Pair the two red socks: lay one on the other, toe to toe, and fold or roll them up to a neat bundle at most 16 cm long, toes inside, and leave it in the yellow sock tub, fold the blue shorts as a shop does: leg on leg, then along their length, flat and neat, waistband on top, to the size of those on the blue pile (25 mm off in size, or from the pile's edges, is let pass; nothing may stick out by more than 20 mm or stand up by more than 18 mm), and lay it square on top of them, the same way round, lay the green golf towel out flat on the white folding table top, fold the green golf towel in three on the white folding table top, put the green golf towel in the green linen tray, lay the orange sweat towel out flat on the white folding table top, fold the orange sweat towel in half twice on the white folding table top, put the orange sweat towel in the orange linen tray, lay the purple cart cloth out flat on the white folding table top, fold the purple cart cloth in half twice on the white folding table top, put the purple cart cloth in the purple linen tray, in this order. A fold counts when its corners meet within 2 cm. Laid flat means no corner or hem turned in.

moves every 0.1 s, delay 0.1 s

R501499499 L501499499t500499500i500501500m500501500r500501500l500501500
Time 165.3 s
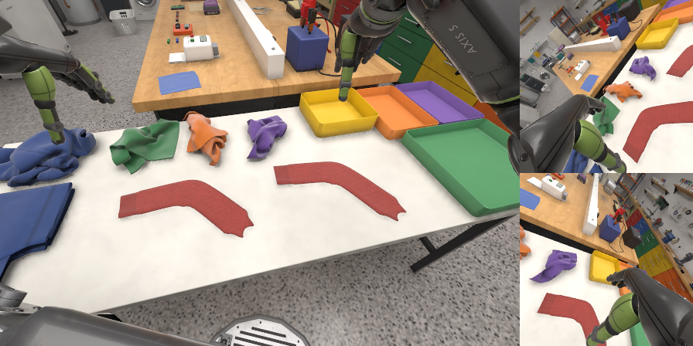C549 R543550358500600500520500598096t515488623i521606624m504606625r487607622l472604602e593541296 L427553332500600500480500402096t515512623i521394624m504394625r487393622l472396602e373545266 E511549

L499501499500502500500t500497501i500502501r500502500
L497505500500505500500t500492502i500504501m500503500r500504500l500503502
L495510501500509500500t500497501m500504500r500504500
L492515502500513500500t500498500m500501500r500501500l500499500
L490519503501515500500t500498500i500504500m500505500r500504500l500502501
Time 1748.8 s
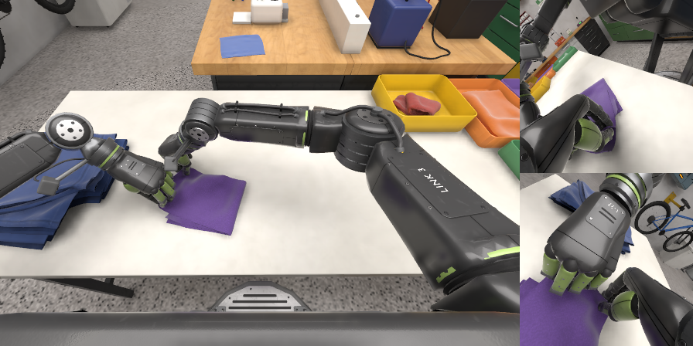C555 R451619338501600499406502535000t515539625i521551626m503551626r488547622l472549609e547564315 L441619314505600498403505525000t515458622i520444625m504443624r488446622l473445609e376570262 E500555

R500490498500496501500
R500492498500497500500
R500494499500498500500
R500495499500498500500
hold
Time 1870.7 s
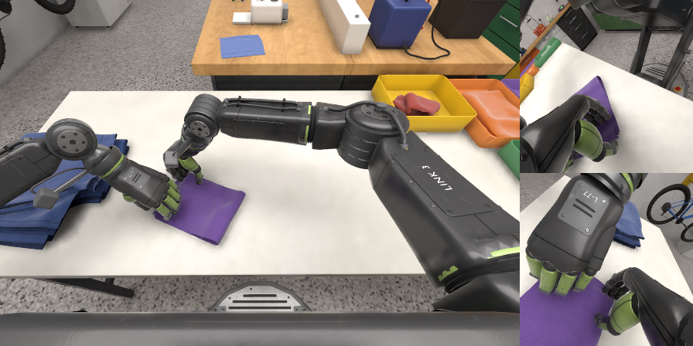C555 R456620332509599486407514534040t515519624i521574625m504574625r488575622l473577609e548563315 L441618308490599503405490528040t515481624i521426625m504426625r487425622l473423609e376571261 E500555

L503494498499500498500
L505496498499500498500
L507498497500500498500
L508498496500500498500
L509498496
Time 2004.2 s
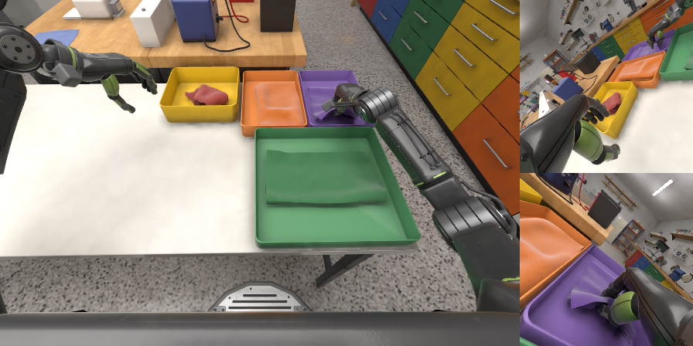C555 R564615396499594535497465594006t515535625i521553626m504558626r488555621l472560610e598593288 L430582365512598517443521421054t515488624i521419625m504419625r487419622l473416609e387577279 E500555

R501499499497500500500t500496499i500510499m500504499r500506500l500504499
R500498498496500500500t500496500i500505500m500504500r500506500l500505500
R500498497496500500500t500495500i500502500m500505500r500506500l500506500
R501499497496500500500
hold
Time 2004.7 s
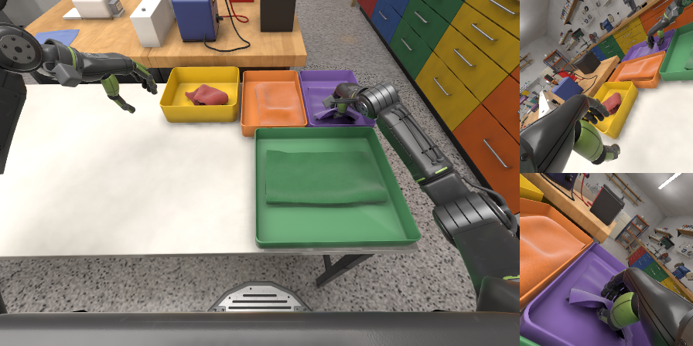C555 R564615395499596529497471596020t515530624i521565625m504565625r488565622l472567609e598592290 L430582365512598517443521421054t515488624i521419625m504419625r487419622l473416609e387577279 E500555

R500499499498500500500t500494500i500505500m500505500r500505500l500505500
R500499497497500500500l500505500
R500498496495500500500
Ri500502500
hold
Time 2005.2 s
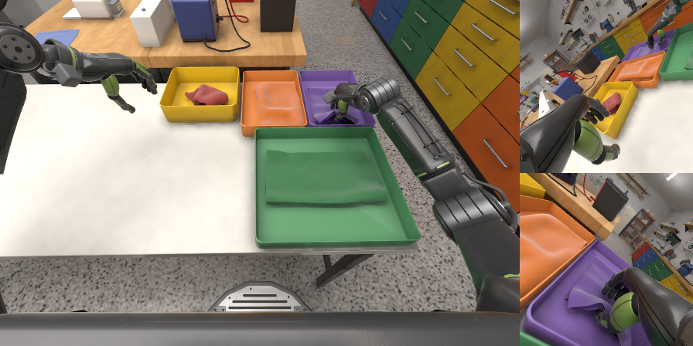C555 R564615394499597523497477597031t515524624i521570625m504570625r488570622l472573609e598591291 L430582365512598517443521421054t515488624i521419625m504419625r487419622l473416609e387577279 E500555

hold
hold
hold
R501499499498500500500t500498500i500502500m500502500r500502500l500502500
R502498498496500500500t500496500i500504500m500504500r500504500l500504500
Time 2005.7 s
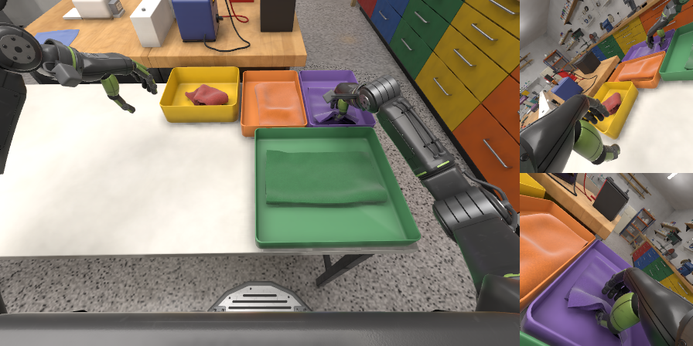C555 R564615393499598522497478597032t515523624i521570625m504570625r488571622l472573609e597590292 L430582365512598517443521421054t515488624i521419625m504419625r487419622l473416609e387577279 E500555

R502498498496500500500r500504500
R502499498496500500500t500495500i500504500m500505500r500505500l500504500
R501498498496500500500r500503500l500503500
R501498498496500500500t500496500i500504500m500504500r500504500l500504500
R501499497496500500500
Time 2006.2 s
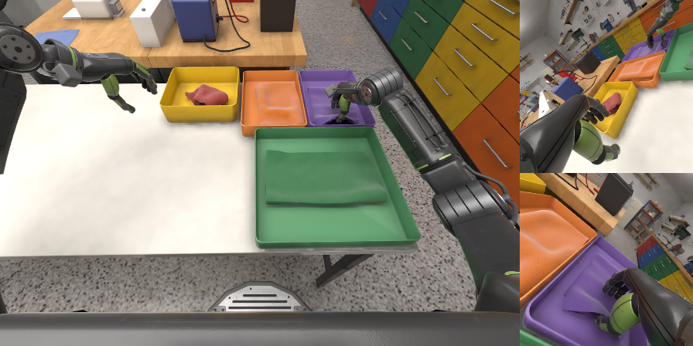C555 R564615393499599514497486599044t515518624i521576625m504576625r488577622l472578609e597588294 L430582365512598517443521421054t515488624i521419625m504419625r487419622l473416609e387577279 E500555

R501499497497500500500t500496500i500504500m500503500r500504500l500504500e500494504
R500498498497500500500
R501497498497500500500t501496500i500504500m500504500r500503500l500503500
R500498497496500500500r500502500l500502500
R501498498497500500500
